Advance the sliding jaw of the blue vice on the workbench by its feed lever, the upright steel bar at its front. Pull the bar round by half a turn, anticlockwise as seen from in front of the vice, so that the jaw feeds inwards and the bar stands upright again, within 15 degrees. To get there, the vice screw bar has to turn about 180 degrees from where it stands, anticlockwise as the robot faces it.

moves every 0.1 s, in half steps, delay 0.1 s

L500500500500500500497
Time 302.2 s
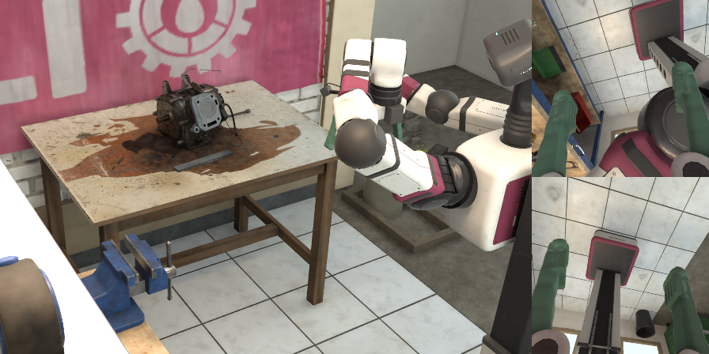C530 R563727693500600500585500553100e618691677 L564682592500600500585500553100e546646538

L491506511502494501500
L476516527502484504494
L456530543503472507504
L439542556506464509506
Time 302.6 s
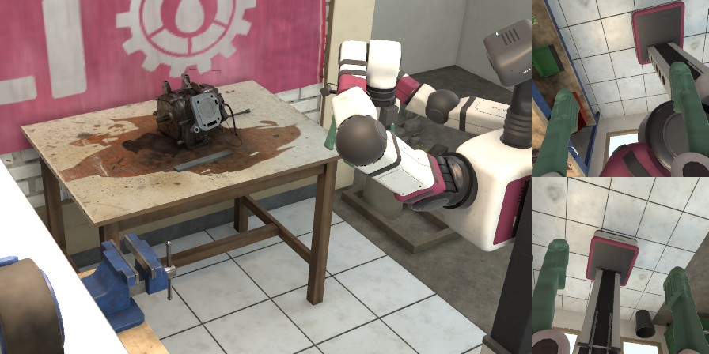C530 R562727692500600500585500553100e618690677 L560685596499600501580500560094e546645539

L427550563510458511500
L419556565511456512504
L416558563513454513500
L415556560516454512507
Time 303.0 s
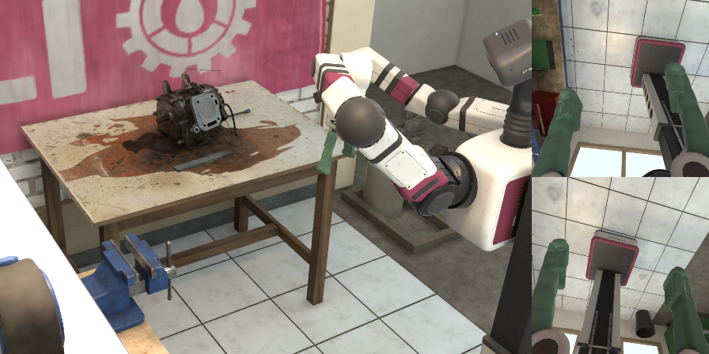C530 R562727693500600500585500553100e618691677 L544697609491600505556501583088e546640546

L413554559520456513500
L411554560525458513497
L410556557531460515500
L411558553538466514497
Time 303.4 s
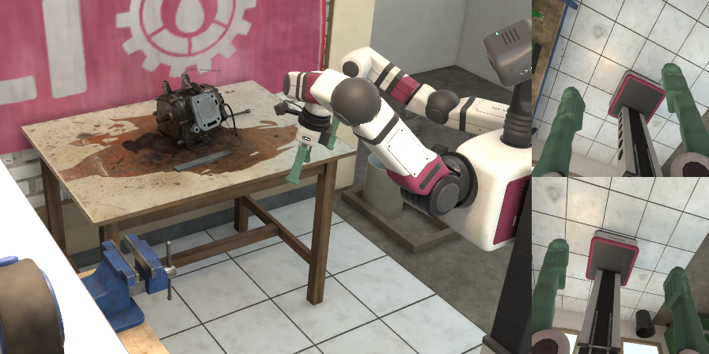C530 R563727693500600500585500553100e618691677 L524709622480597514526491596083e545636558

L414556547545474511500
L418554541554478508497
L429548531559484504500
L441538519562488503497
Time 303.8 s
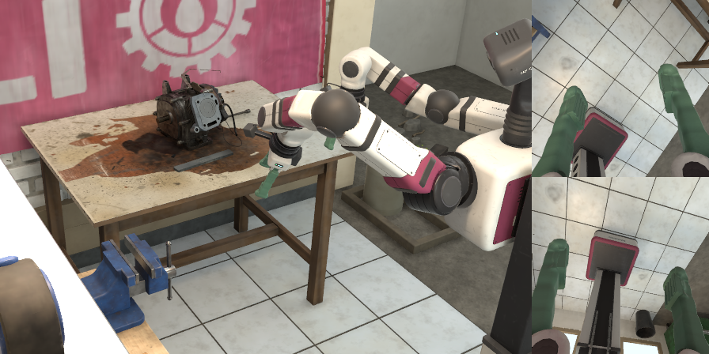C530 R562727693500600500585500553100e618691677 L505722632469586541508459591077e537643560

L451526510560490502500
L462518504555492499500
L467514500552490500497e490566459
L473508495551490501500e500554467
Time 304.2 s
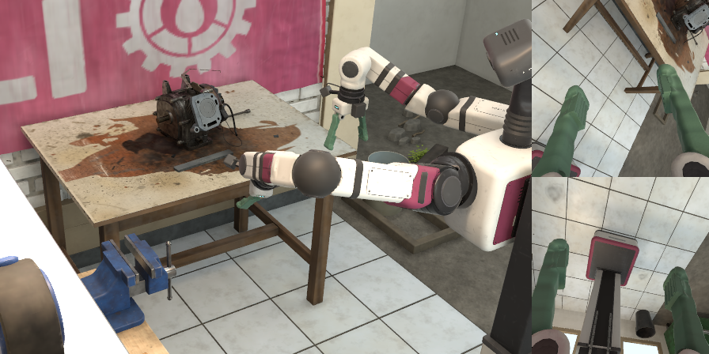C530 R562727692500600500585500553100e618691677 L494728633464557574501421561071e529668543

L478504491551490501497
L475504484556484502500
L474504477558482501496
L476504471558480501500
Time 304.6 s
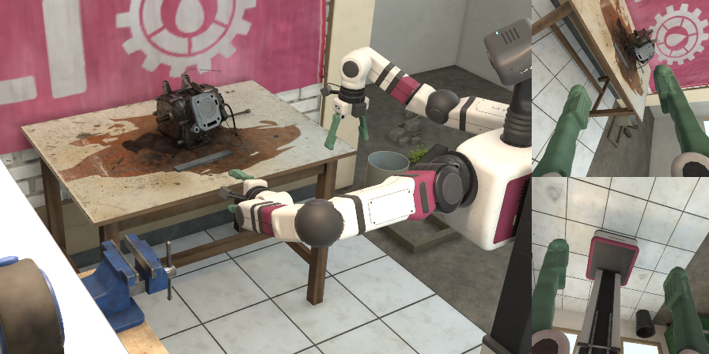C530 R563727693500600500585500553100e618691677 L490729631456527586498404529067e531686534

L482504472556478502497
L485502474555474499500
L486502473555472499497
L486506470553470498500
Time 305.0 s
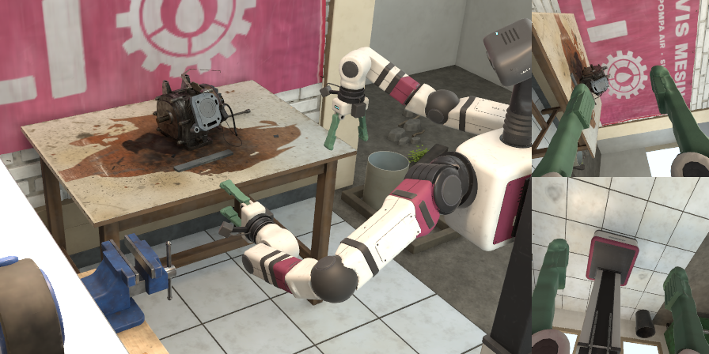C530 R562727693500600500585500553100e618690677 L485730625440490580497401485060e540713529

L486508470553468495497
L486508470554466493500
L486508470553466491497
L485510472551466490500
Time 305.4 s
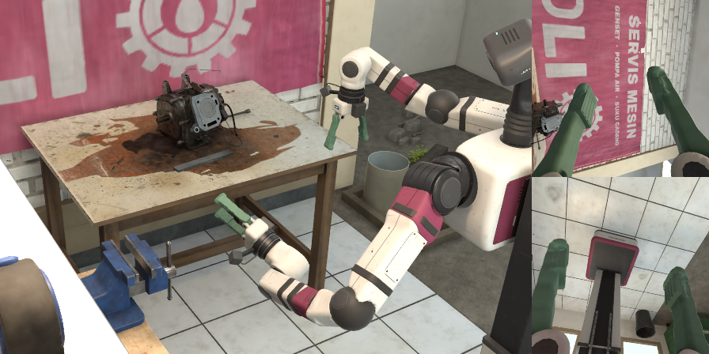C530 R562727692500600500585500553100e618690677 L482731618423464552502416446054e552736536

L480512471551464487497
L479514470550464484500
L478516467551464482500
L476516466551464482500
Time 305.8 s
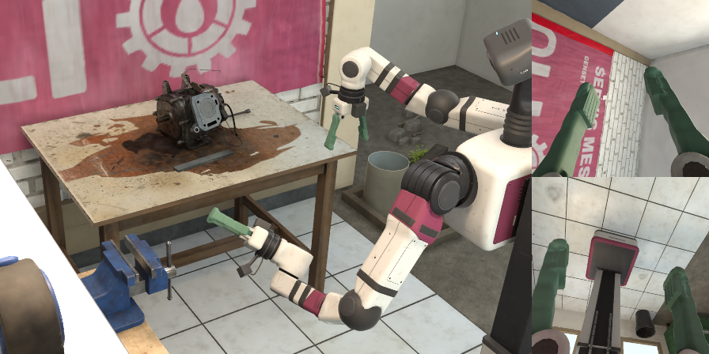C530 R562727693500600500585500553100e618690677 L478734611409460514513442420050e559749551

L476516466551464482500
L476516466551464482500
L477518465551464482500
L480518464548466483500
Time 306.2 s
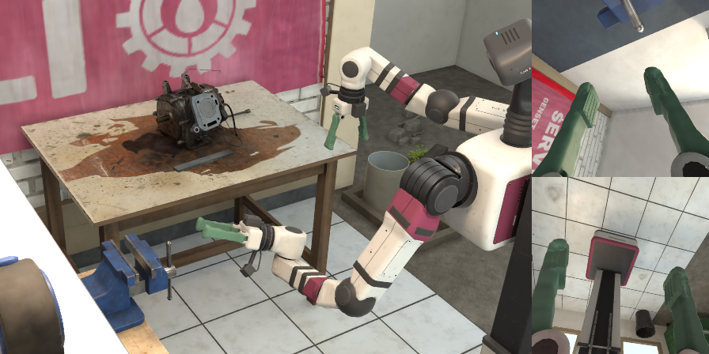C530 R562727693500600500585500553100e618690677 L472739602407478471534478409050e557753569

L485516467545466485500
L491514473536472487500
L494510482527478491500
L497504489515486495500
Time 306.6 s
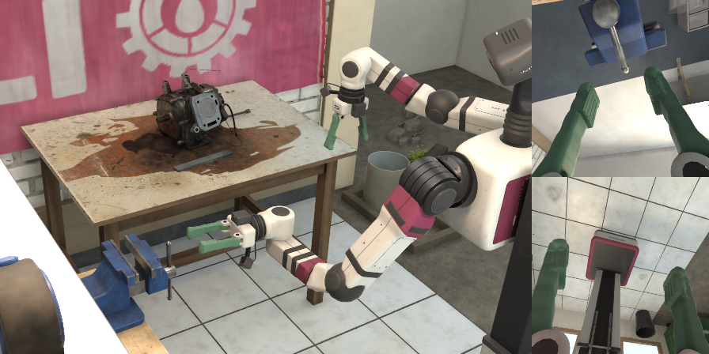C530 R562727693500600500585500553100e618690677 L470743597414498449552498414050e553751578

hold
hold
hold
hold
hold
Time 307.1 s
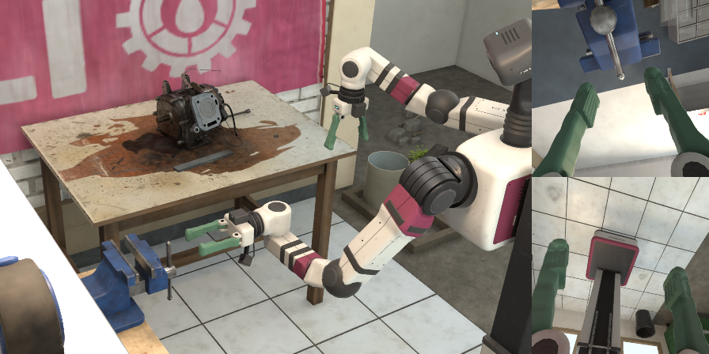C530 R562727693500600500585500553100e618690677 L470743596415500447553500415050e552751579

L498498499
hold
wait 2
L482506491500500500492
L464512482500500500484
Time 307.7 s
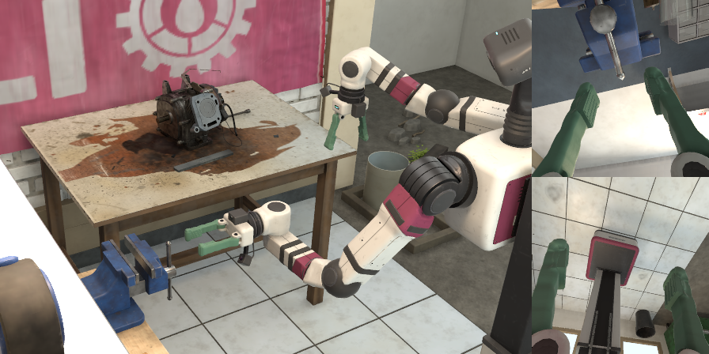C530 R562727693500600500585500553100e618690677 L469743596415500447553500415050e552750578

L452514475
L447514472500500500480
L457508475
L471502482501502498467
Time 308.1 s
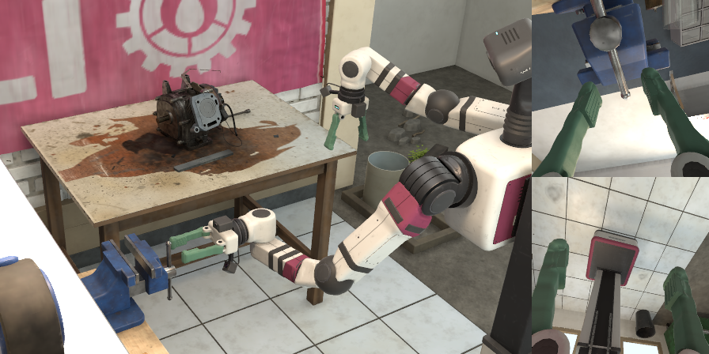C530 R562727693500600500585500553100e618691677 L459746591416499446554500416040e547747577

L485500490
L493500496
hold
hold
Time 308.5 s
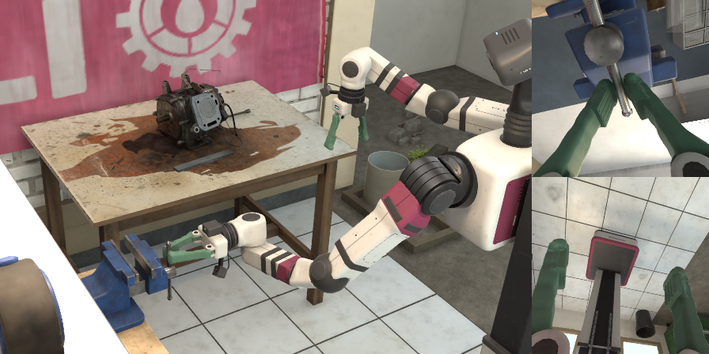C530 R563727693500600500585500553100e618690677 L455746588415500447553500415009e544745576

hold
L499498497510500506500
L503498492520500513500
L507500485531500522500
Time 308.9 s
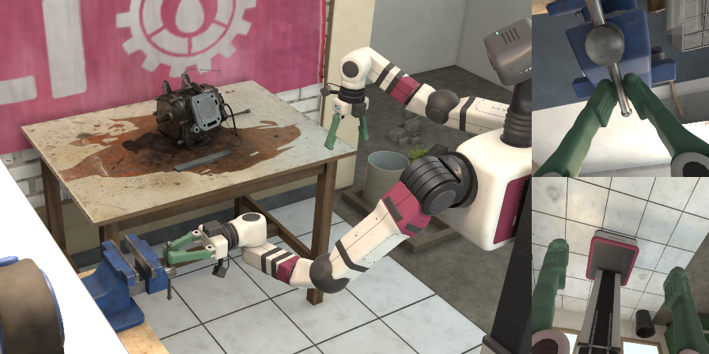C530 R563727693500600500585500553100e618690677 L455746588415500447553506416009e545745576

L509502482543500529500
L511508479554500534500
L512512477559500537500
L512516477561500538500
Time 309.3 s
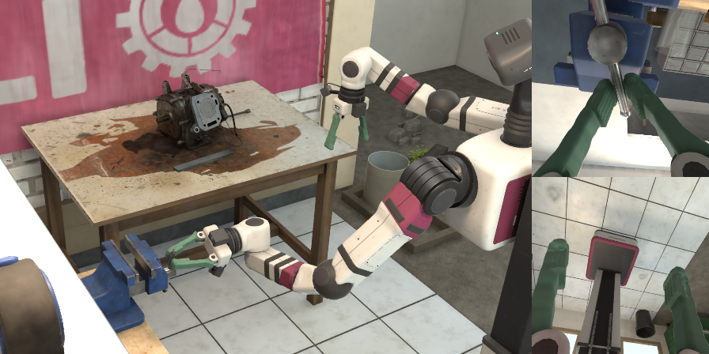C530 R563727693500600500585500553100e618690677 L458747584415500447547545424010e546746571

L511520479563500539500
L509524482564500538500
L507526485564500538500
L503528488563500539500
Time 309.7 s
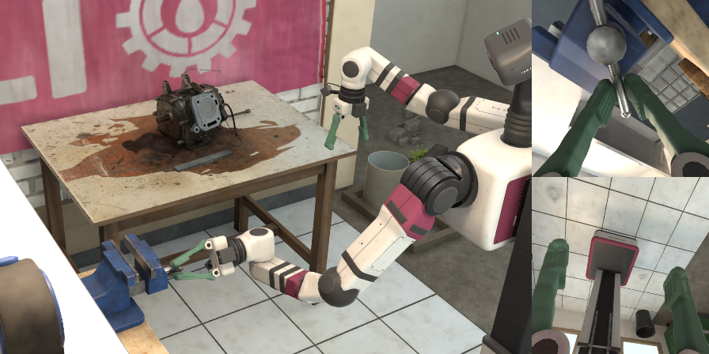C530 R563727693500600500585500553100e618690677 L460751580415500447527586456010e549748567

L501530491563500539500
L499532494564500538500
L497534498564502538500
L493532503563502539500
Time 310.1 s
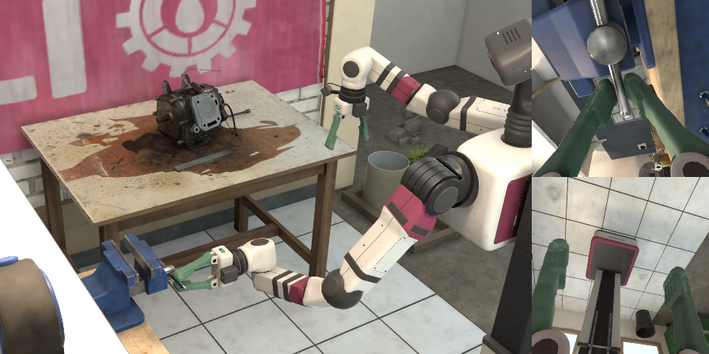C530 R563727693500600500585500553100e618690677 L461759578415500447495600508010e551749567

L491530506561500538500
L489528510562500536500
L487526513564502538500
L485524517563502539500
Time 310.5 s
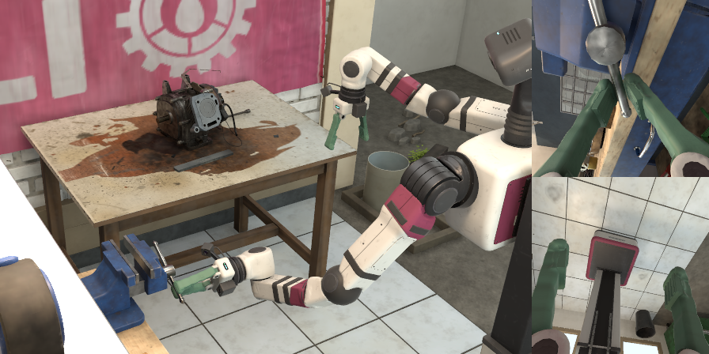C530 R563727693500600500585500553100e618691677 L460764579416500446470584546010e551750571

L483520520564502538500
L482516522564502538500
L481512523561500538500
L482508522556500535500
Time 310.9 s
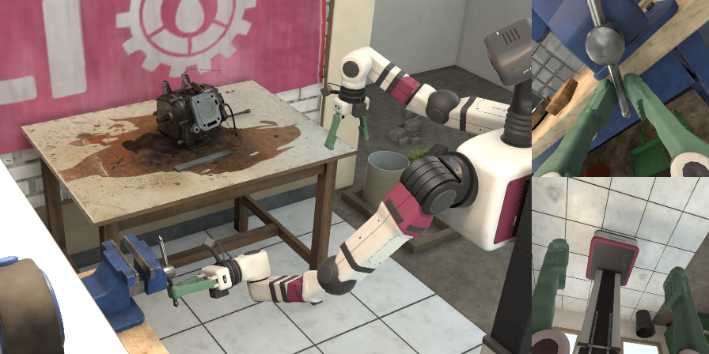C530 R563727693500600500585500553100e618691677 L457769583415500447451542577010e549749578

L483504520549502528500
L486502515537502521500
L489500510525502516500
hold
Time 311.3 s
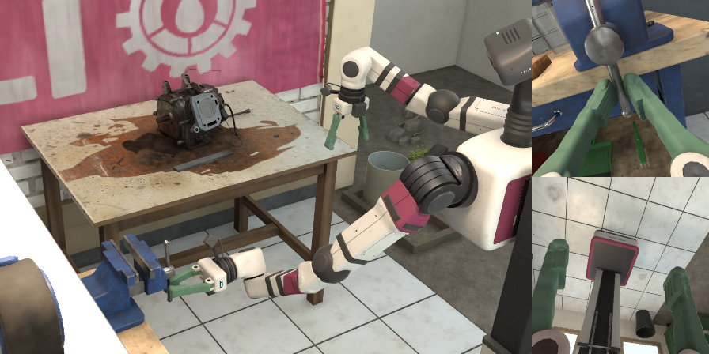C530 R563727693500600500585500553100e618690677 L455770587415500447447504584009e546746585

L494498501503500502500
hold
hold
L496498500498500499512
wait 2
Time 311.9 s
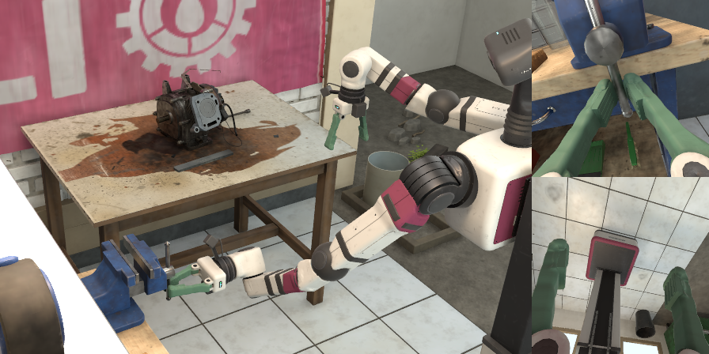C530 R563727693500600500585500553100e618690677 L455770588416500446446500584009e546746586

hold
hold
hold
L503500502500500500523
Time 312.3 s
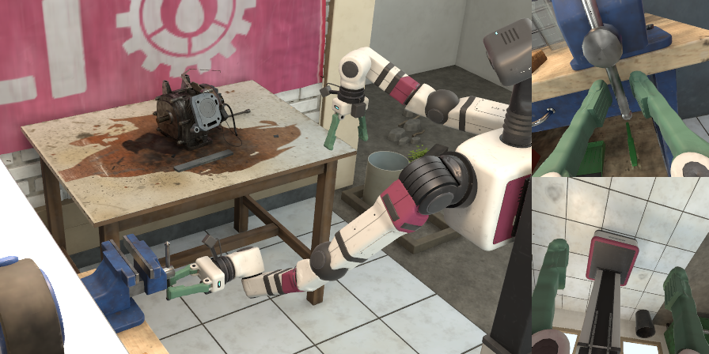C530 R562727693500600500585500553100e618690677 L454770588416500447447500584021e546745587

L519500512
L536500522500500500540
L557500533500500500536
L572500543
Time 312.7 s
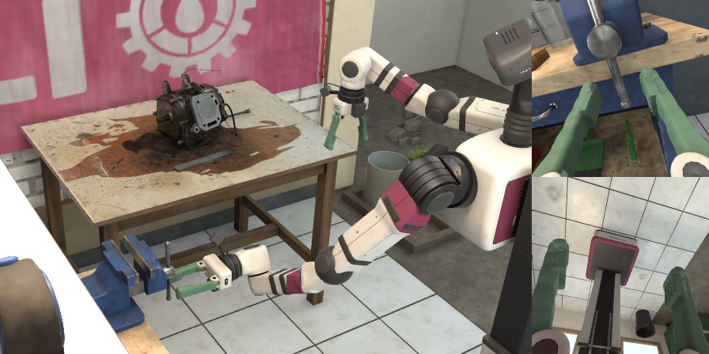C530 R562727693500600500585500553100e618690677 L459770591415500447447500585047e548747586

L576500545
L568498542
L549498531
L531500519
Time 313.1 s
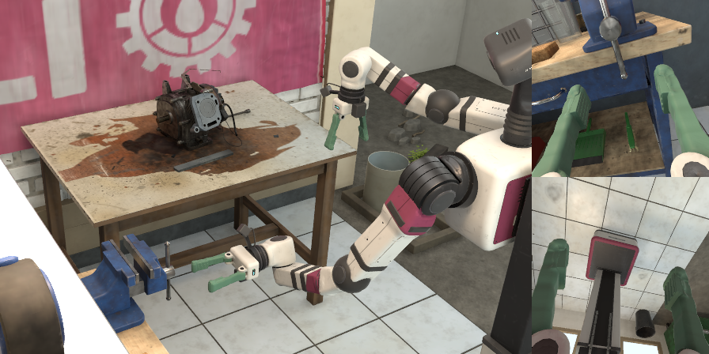C530 R563727693500600500585500553100e618690677 L475769601415501447447500585069e558753586

L514500508
L503500502
hold
hold
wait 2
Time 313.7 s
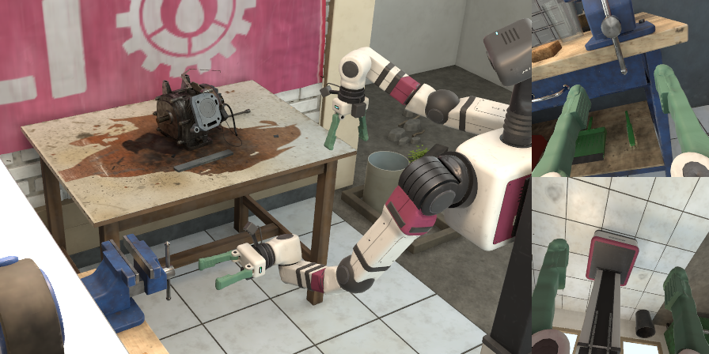C530 R562727693500600500585500553100e618690677 L478770602415500447447500585069e561754588

hold
L502502501
hold
hold
hold
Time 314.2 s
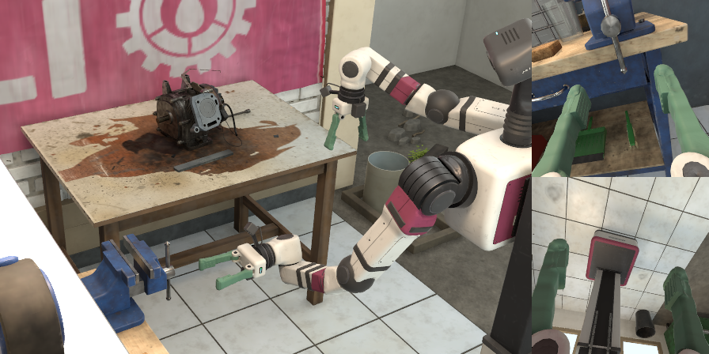C530 R562727693500600500585500553100e618690677 L478770603415500447447500585069e561754588

hold
hold
hold
hold
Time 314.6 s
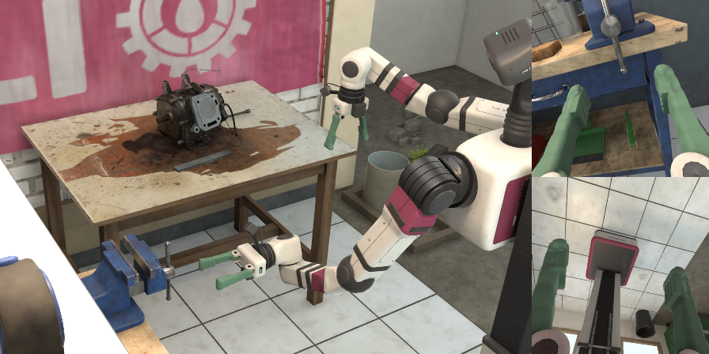C530 R562727693500600500585500553100e618690677 L478770603415500447447500585069e561754588

hold
hold
hold
hold
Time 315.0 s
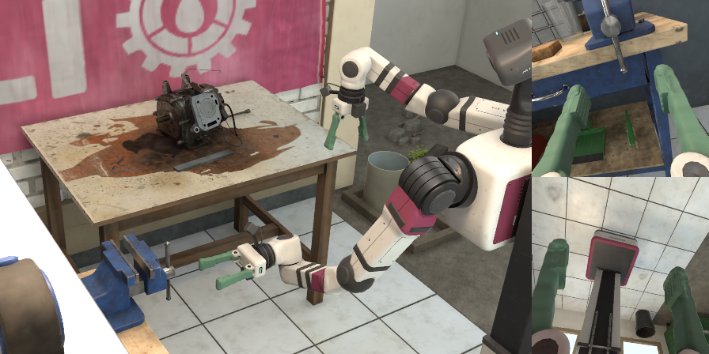C530 R562727693500600500585500553100e618690677 L478770603415500447447500585069e561754588

done
